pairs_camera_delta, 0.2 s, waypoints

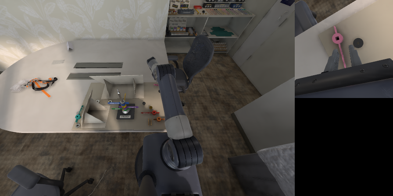R 129 -166 964, 41 58 70, -19 81 -55, 28. Base. Head 0 56. Camera 818, 0 -56 -83

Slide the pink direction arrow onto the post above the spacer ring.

position x=-5 y=+3 z=+33 rotation rx=+0.0 ry=+0.0 rz=-0.3 grip=+3
